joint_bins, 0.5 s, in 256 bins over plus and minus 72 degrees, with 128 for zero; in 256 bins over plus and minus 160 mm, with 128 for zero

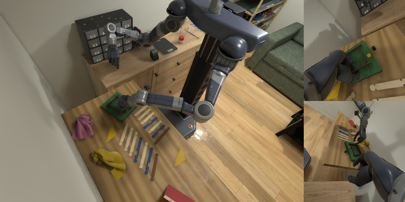R joints 62 46 -46 83 80 -100 -67, 465 -300 132, 5 15 -99, 34 93 16, 21, tips 15 22 124, 15 72 126, 6 43 74, -10 40 66, -21 39 60. L joints 24 70 -90 70 86 -47 -25, 558 -1 66, 0 -2 -100, -43 90 -2, 14, tips 15 -26 125, 15 -67 126, 6 -43 74, -10 -41 66, -22 -39 59. Torso joints 614. Base. Camera 777 496 904, -37 -44 -82, -83 55 8

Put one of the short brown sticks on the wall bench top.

128 128 128 128 128 128 128 55 128 128 128 128 128 128 128 128 128 128 128 128 128 128 128 123 129 129 124 127 127 130 37 128 128 128 128 128 128 128 128 128 128 128 128 128 128 128 128 128 128 128
